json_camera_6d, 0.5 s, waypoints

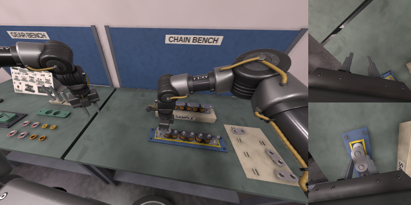R 54 151 571, 1 75 66, 15 -65 74, 36. L -318 52 536, 0 75 66, 86 -34 39, 39. Base. Camera 562, 0 -75 -66
{"right": {"position": [0.054, 0.151, 0.571], "rotation": [-0.989, -0.089, 0.121, 0.150, -0.650, 0.745], "gripper": 0.036}, "left": {"position": [-0.318, 0.052, 0.536], "rotation": [-0.516, -0.564, 0.645, 0.857, -0.340, 0.388], "gripper": 0.039}, "base": [0.000, 0.000, 0.000]}

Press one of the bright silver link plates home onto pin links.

{"right": {"position": [0.054, 0.158, 0.576], "rotation": [-0.989, -0.088, 0.122, 0.150, -0.650, 0.745], "gripper": 0.000}, "left": {"position": [-0.318, 0.052, 0.536], "rotation": [-0.516, -0.564, 0.645, 0.857, -0.339, 0.389], "gripper": 0.039}, "base": [0.000, 0.000, 0.000]}
